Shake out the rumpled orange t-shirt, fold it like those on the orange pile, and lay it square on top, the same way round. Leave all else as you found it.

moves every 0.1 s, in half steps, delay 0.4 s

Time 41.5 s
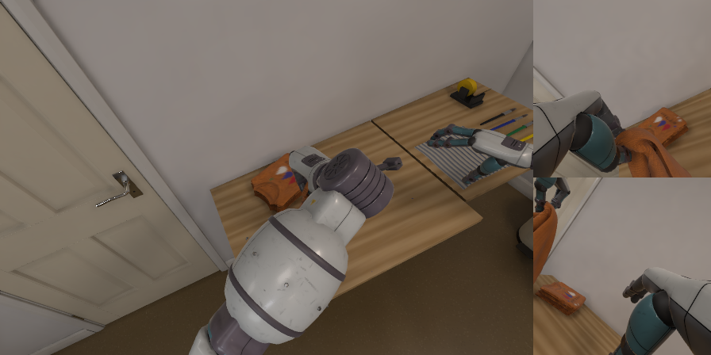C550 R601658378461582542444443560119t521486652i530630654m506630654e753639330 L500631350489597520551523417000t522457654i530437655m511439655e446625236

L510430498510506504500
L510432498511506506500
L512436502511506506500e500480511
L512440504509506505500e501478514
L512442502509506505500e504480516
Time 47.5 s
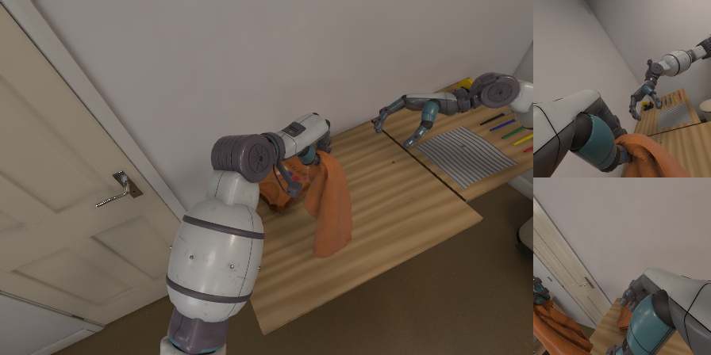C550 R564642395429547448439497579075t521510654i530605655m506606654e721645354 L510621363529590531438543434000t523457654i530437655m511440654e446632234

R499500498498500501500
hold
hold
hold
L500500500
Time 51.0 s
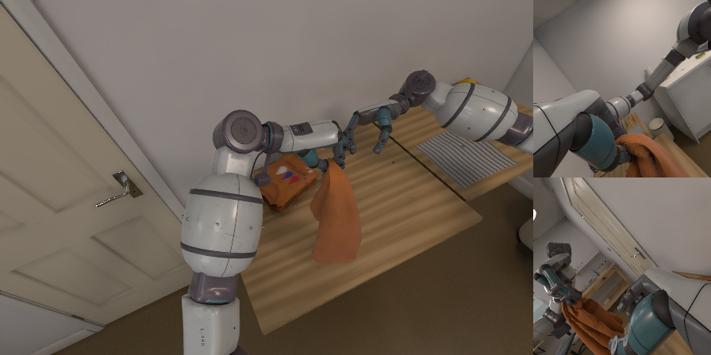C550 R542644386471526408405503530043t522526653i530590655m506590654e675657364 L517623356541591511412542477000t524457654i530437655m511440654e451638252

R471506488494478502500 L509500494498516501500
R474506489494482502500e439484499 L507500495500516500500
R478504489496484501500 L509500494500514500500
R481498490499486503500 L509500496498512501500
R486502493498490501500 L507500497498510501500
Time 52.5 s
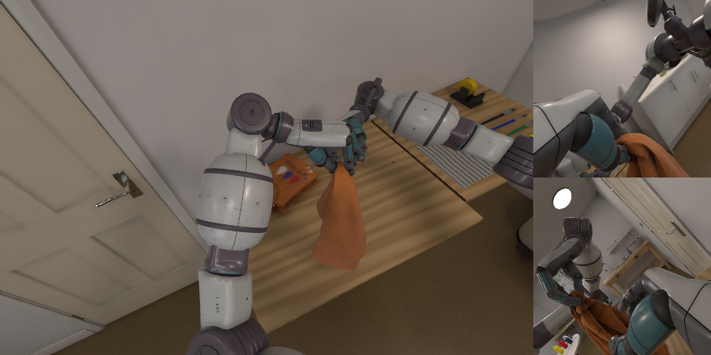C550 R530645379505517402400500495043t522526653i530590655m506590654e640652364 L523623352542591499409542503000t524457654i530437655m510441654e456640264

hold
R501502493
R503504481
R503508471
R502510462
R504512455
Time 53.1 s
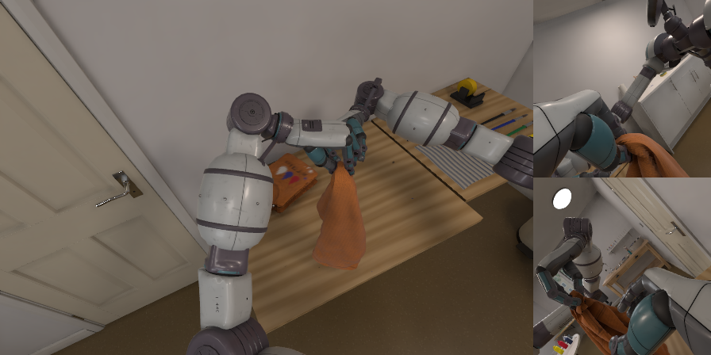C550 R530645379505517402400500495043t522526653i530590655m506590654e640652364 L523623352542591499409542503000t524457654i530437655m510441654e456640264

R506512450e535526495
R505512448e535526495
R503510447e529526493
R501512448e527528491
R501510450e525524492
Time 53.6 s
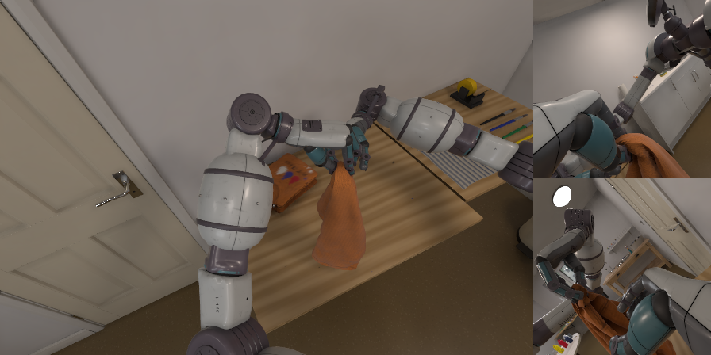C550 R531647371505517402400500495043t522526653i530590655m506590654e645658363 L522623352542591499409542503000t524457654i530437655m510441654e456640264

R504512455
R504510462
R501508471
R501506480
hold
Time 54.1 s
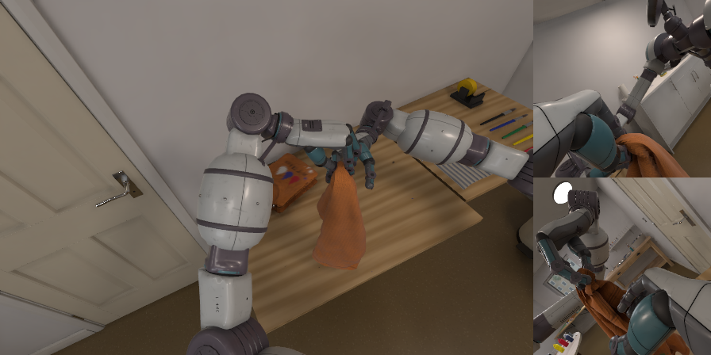C550 R532650357505517402400500495043t522526653i530590655m506590654e653665361 L522623352542591499409542503000t524457654i530437655m510441654e456640264

hold
R500500500
hold
hold
hold
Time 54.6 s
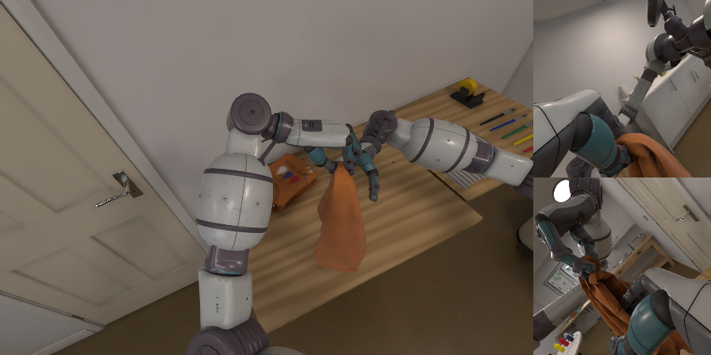C550 R533652351505517402400500495043t522526653i530590655m506590654e656668360 L523623352542591499409542503000t524457654i530437655m510441654e456640264

hold
hold
hold
hold
hold
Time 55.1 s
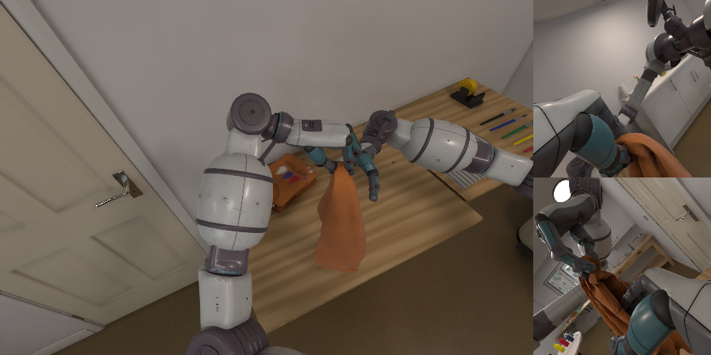C550 R533652351505517402400500495043t522526653i530590655m506590654e657668359 L523623352542591499409542503000t524457654i530437655m510441654e456640264

hold
hold
hold
hold
hold
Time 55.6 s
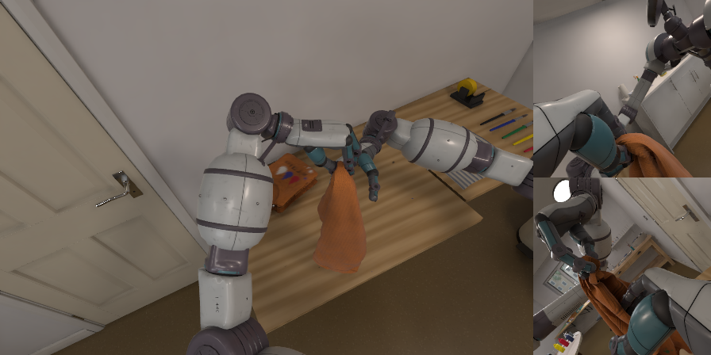C550 R533652351505517402400500495043t522526653i530590655m506590654e657668359 L522623352542591499409542503000t524457654i530437655m510441654e456640264

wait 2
Ri500499500
Rt500504500i500496500m500496500
Rt500505500i500495500m500495500
Ri500495500m500495500
Rt500504500i500494500m500495500
Rt500504500i500494500m500495500
Rt500504500i500494500m500495500
Rt500504500i500494500m500495500
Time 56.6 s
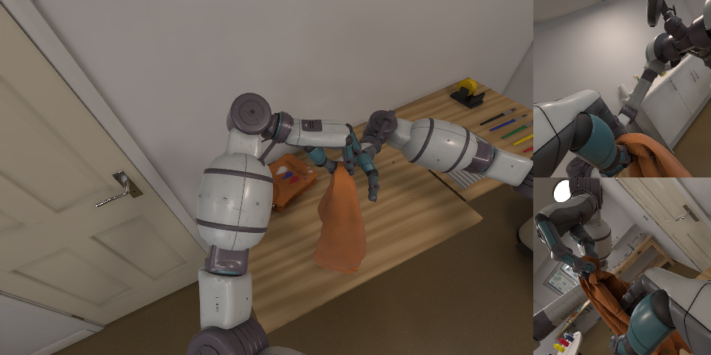C550 R533652351505517402400500495038t522529653i530587655m506587655e657668359 L522623352542591499409542503000t524457654i530437655m510441654e456640264

Rt500504500i500494500m500495500
Rt499505500i500494500m500495500
Rt499505500i500494500m500495500
Rt500505500i500494500m500495500
Rt500505500i500494500m500495500
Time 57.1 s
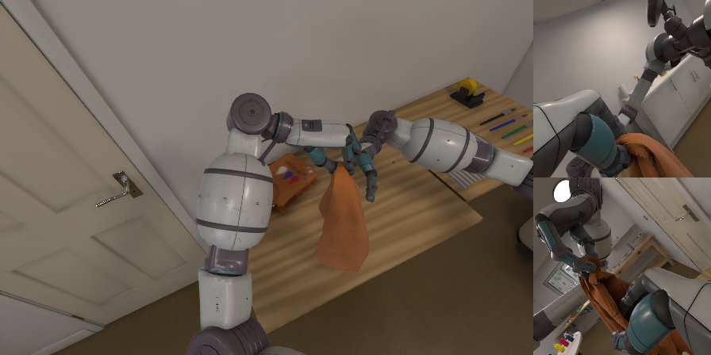C550 R533652351505517402400500495024t522535653i530579655m506580655e657668359 L522623352542591499409542503000t524457654i530437655m510441654e456640264

Rt500505500i500493500m500495500
Rt500505500i500493500m500495500
Rt500505500i500493499m500495500
Rt500505500i500494499m500495500
Rt500506500m500494500
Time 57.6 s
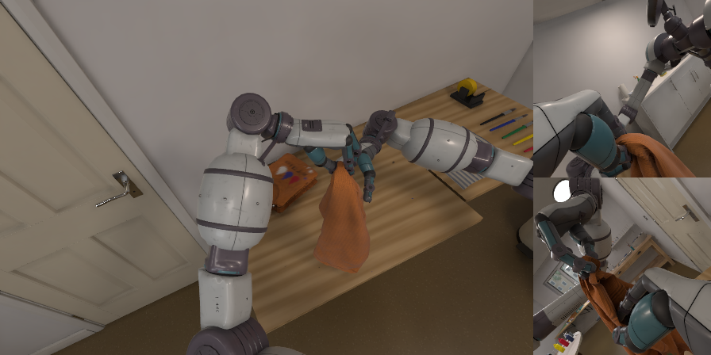C550 R533652351505517402400500495009t521542653i530570655m506572655e657668359 L522623352542591499409542503000t524457654i530437655m510441654e456640264

Rt500508499m500494499
Rt501512496i500491497m500497498
Rt503527490i499482493m500493496
Rt505539483i498474488m501489494
Rt506542481i497473487m501489494
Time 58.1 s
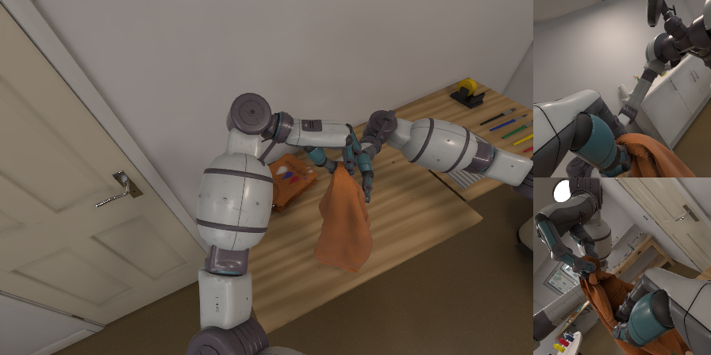C550 R533652351505517402400500495000t521545655i530564655m506565655e657668359 L523623352542591499409542503000t524457654i530437655m510441654e456640264

hold
Ri497473487
hold
hold
hold
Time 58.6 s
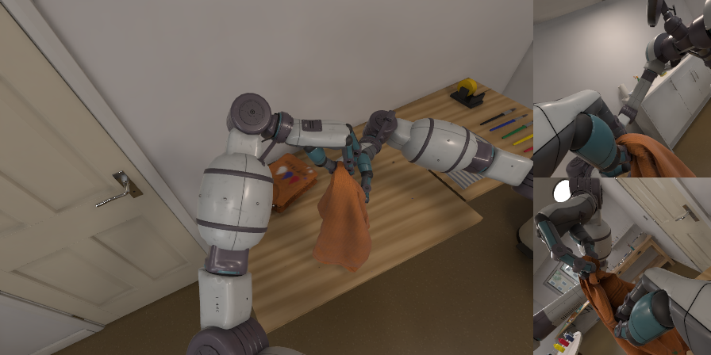C550 R533652351505517402400500495000t520548654i531563655m506561654e657668359 L522623352542591499409542503000t524457654i530437655m510441654e456640264

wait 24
R500494504502502499500 L499498498
R502486510504506499500 L499496498500498500500
R506476515508510499500 L499492498500496500500
R509472516510514498500 L499492498500496500500
R509466518510516498500 L499490498500496500500
R511462522512518497500e541468516 L499488496500494500500
R512454523514520497500e545460516 L499486496500494500500
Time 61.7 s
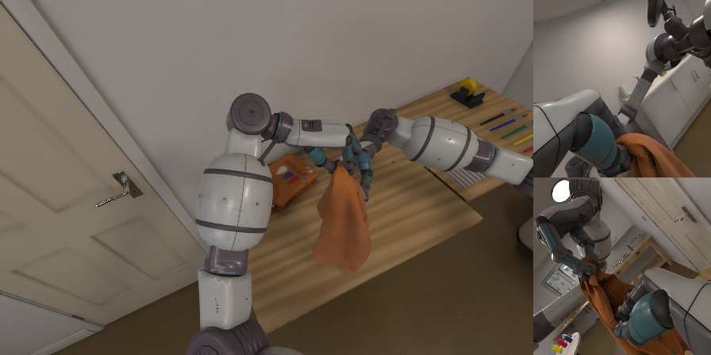C550 R532651352503518402400500497000t520548654i531563655m506561653e657667360 L522623352542591499409542502000t524457654i530437655m510441654e456640264

R513452523514522497500e546460514 L499484496500494500500
R514450525514522499500e546460512 L499484496500494500500
R516452528514522499500e544460513 L499486496500492500500
R513452527514522497500e541458511 L497486499500492500500
R509456522514522497500e539458510 L497486499499494498500
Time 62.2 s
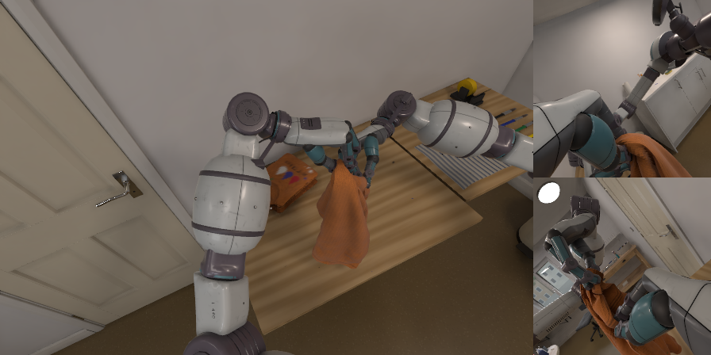C550 R534642357489529405401502512000t520548654i531563655m506561653e667660364 L522620351542591501409542498000t524457654i530437655m510441654e455639262

R509458522512520497500e536458509 L497486497499494498500
R511464522512518497500 L496490495500494500500
R509466518510516498500 L497488497500494500500
R508468514510514498500 L499490496500496500500
R504476511508510499500 L499492498500496500500
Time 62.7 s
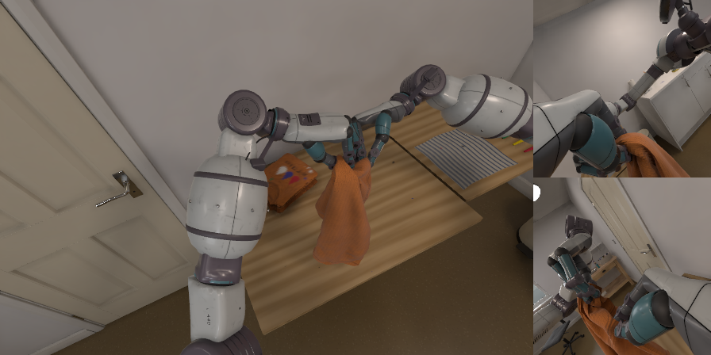C550 R537630364472541413405502531000t520548654i531563655m506561653e678649367 L521616351542591504410542492000t524457654i530437655m510441654e454637260

R504480509504508500500 L497494499
R501492504502504499500
R501498502
hold
hold
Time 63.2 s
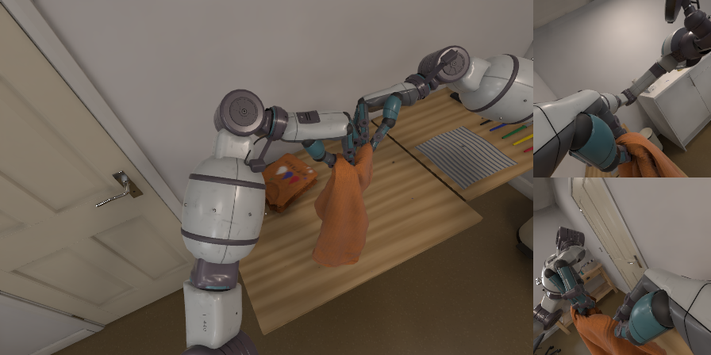C550 R538622369462549422410500544000t520548654i531563655m506561653e684640368 L521613350542591506410542488000t524457654i530437655m510441654e453636257

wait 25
Lt501467486i498517492m497506495
Lt499491495i499497499m496489500
Lt498516499i501476500m497472501
Lt499523500i501472499m500467503
Lt499526501i502474499m498475501
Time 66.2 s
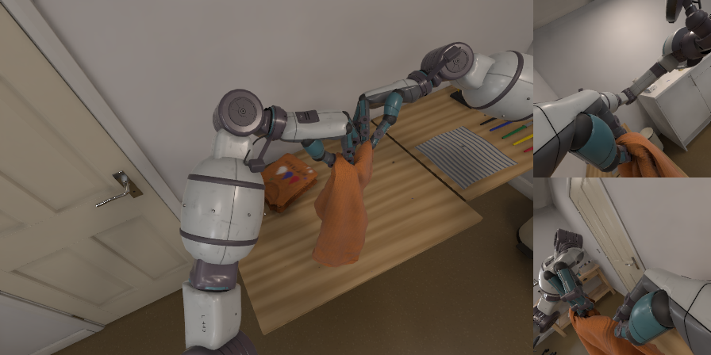C550 R539621370461550423411500545000t520548654i531563655m506561653e685639369 L521613350542591506410542487000t524457654i530437655m510441654e453636257

Lt499512500i501488499
Lt500503500i501497500m499497499
Lt500499500
hold
hold
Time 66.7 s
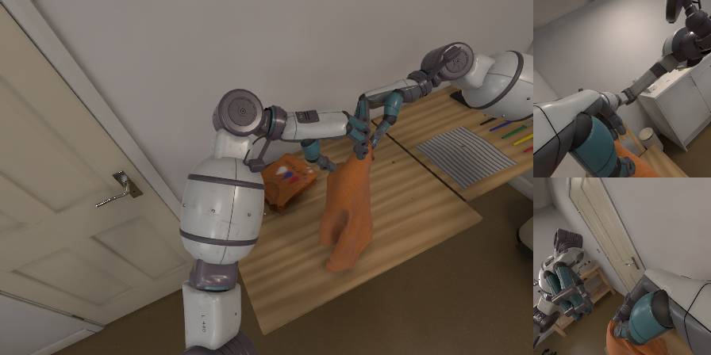C550 R539621370461550423411500545000t520548654i531563655m506561653e685639369 L521613350542591506410542487049t522477653i529407654m506408655e453636257

hold
hold
hold
hold
hold
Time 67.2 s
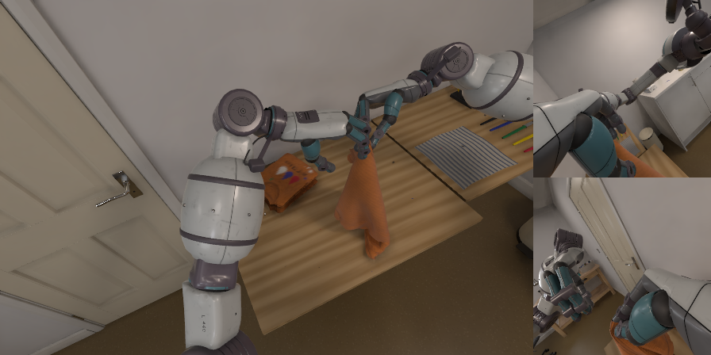C550 R539621370461550423411500545000t520548654i531563655m506561653e685639369 L521613350542591506410542487051t521477653i530407655m506406654e453636257

hold
hold
hold
R500498500 L496498500
R500496500500502500500 L492494497500498500500
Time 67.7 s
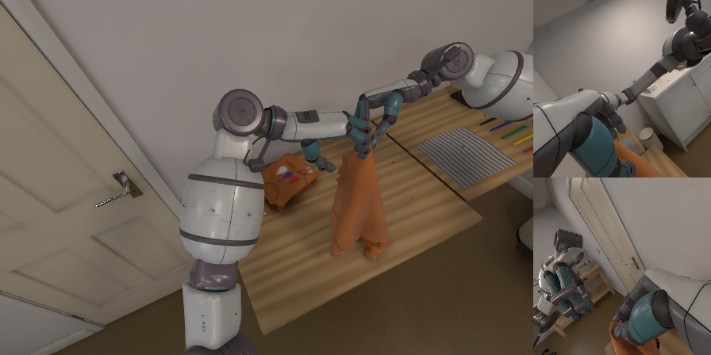C550 R539621370461550423411500545000t520548654i531563655m506561653e685639369 L521613350542591506410542487051t521477653i530407655m506406654e453636257

R503492501502502499500 L484490491498496501500e491486484
R507490501504504499500 L478484487497494499500
R512486502506504498500 L473480485497494499500
R513482501506504498500 L472482483496492500500
R512480504506506498500 L472482483494490500500
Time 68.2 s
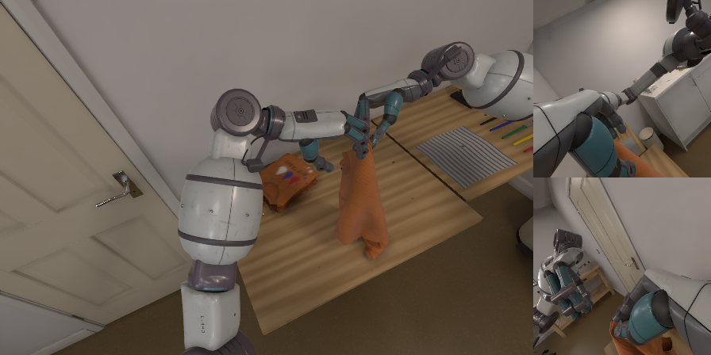C550 R539620370460550423411500546000t520548654i531563655m506561653e685639369 L519612350542591506410542486051t521477653i530407655m506406654e452635257

R512482504506506498500 L473482485494490500500
R512482504505506496500e519472499 L476484488495490498500
R510482503505506496500e517470500 L484490493495490498500
R510484503505508496500 L490496497495490498500
R510488503502508495500 L495502504492490497500
